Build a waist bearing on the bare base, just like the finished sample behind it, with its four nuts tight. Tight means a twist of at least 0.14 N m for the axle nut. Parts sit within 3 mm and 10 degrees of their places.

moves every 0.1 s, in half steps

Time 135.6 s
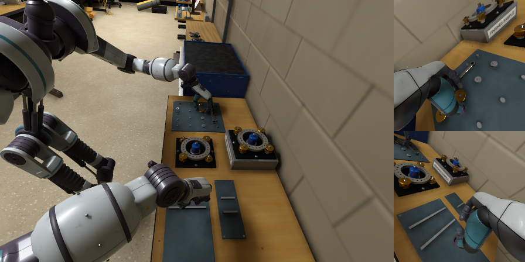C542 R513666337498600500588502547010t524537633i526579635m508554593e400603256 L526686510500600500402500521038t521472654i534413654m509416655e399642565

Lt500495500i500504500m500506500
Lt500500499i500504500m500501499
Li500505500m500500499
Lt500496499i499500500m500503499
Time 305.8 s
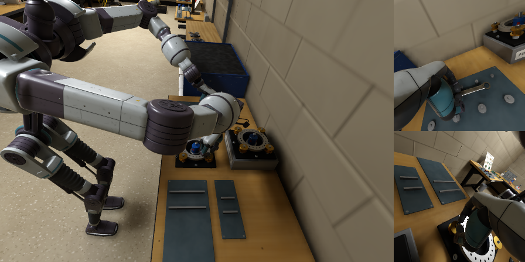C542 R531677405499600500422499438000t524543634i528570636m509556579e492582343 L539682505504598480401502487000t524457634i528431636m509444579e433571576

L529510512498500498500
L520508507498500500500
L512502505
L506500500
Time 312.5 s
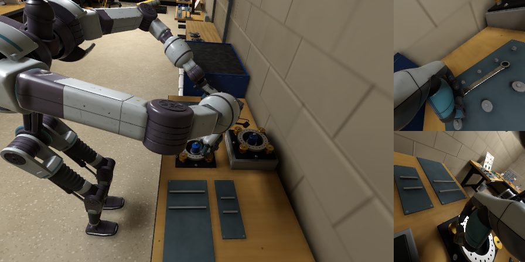C542 R531677405499600500422499438000t524543634i528570636m509556579e492582343 L541690525500600501400500499011t524466633i526422635m509446592e432574577

Lt500496499i500503499
Lm500500496
Lm500500497
hold
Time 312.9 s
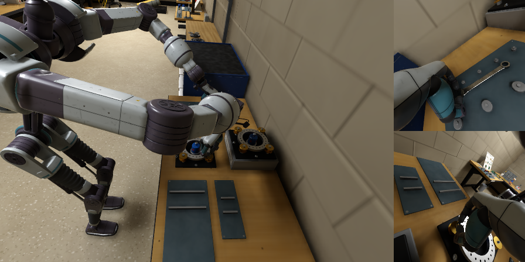C542 R531677405499600500422499438000t524543634i528570636m509556579e492582343 L541690525500600501400500499011t524465633i526422635m509446586e432574577

Lm500500498
L500500498
L500498498
L500490498
L500480498t501496499i501505499
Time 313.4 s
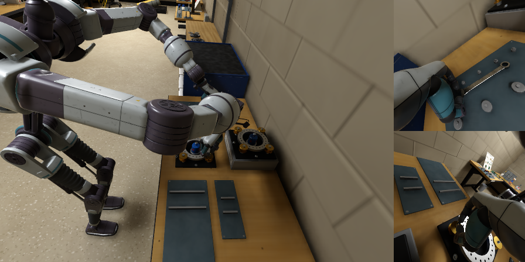C542 R531677405499600500422499438000t524543634i528570636m509556579e492582343 L541689525500600501400500499010t524465633i526422635m509446585e432574577

L500466496i501505498m500500499e498478502
L498456494t501495498i501506498m500500498
L501446490t500493498m500499497
L499442484t500493497i501507497m500499497
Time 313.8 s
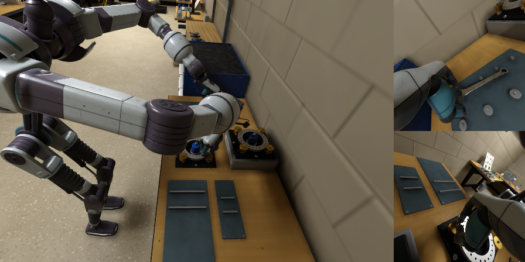C542 R531677405499600500421499438000t524543634i528570636m509556579e492582343 L541680523500600501400500499010t524465634i526422636m509445583e430569578

L501436476
L502436470t501492497m500500497e502470498
L502436462
L501440458
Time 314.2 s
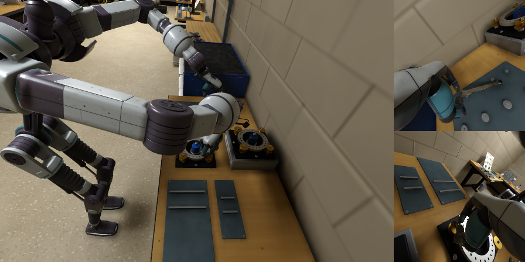C542 R531677405499600500421499438000t524543634i528570636m509556579e492582343 L541667517500600501400500499010t524464634i526422636m509445580e430564578

L501444454
L501450448
L501454444e523476483
L504456438e527472480
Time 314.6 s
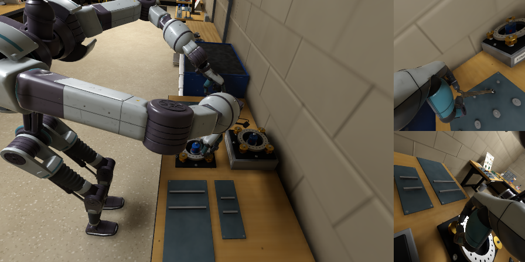C542 R531677405499600500422499438000t524543634i528570636m509556579e492582343 L542656506500600501400500499010t524464634i526422636m509445579e432560576

L504462436
L502472436500500502500
L500480440
L503482444e534486474
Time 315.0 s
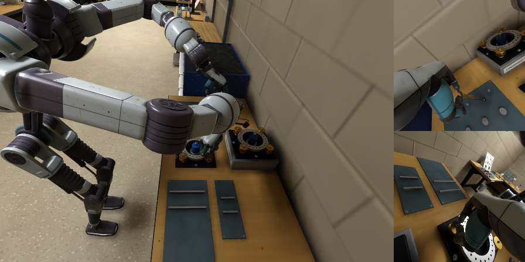C542 R531677405499600500422499438000t524543634i528570636m509556579e491582344 L542650493500600501400500499008t524463633i526423635m509445579e439557572

L503488452
L500494462t500497499i500503499
L502496474m500500502
L501500484i500501500m500500504
